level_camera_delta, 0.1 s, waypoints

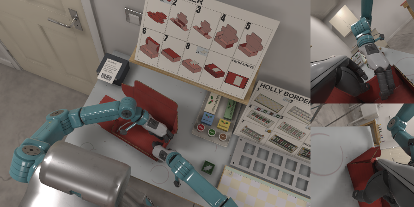R 44 1394 371, 21 85 49, -92 0 39, 30, tips 15 25 125, 22 69 125, 4 69 125. L 39 1331 397, 31 94 -14, -86 34 38, 8, tips 15 -35 124, 21 -58 126, 4 -58 126. Base. Camera 2281, 0 92 39, 100 0 0

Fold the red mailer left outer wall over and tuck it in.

R500500500500500500515t500491500i500509500m500509500 L480467506500500500518t500511500i500488500m500489500 B500500500
